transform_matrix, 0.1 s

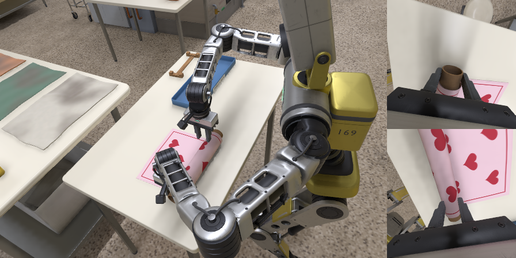R 372 31 913, 0 -1 -100, 96 -27 0, 30. L 424 254 853, 8 -3 -100, 96 -26 9, 47. Base. Camera 137 688 1668, 27 -65 -71, -96 -25 -13
right matrix: 0.269 0.963 0.002 0.372 0.963 -0.269 -0.006 0.031 -0.005 0.004 -1.000 0.913; gripper: 0.030
left matrix: 0.266 0.961 0.081 0.424 0.964 -0.264 -0.031 0.254 -0.009 0.087 -0.996 0.853; gripper: 0.047
base: 0.000 0.000 0.000

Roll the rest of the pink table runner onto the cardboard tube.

right matrix: 0.270 0.963 -0.002 0.344 0.963 -0.270 -0.007 0.028 -0.007 0.000 -1.000 0.907
left matrix: 0.266 0.961 0.080 0.424 0.964 -0.264 -0.035 0.254 -0.013 0.087 -0.996 0.853; gripper: 0.039
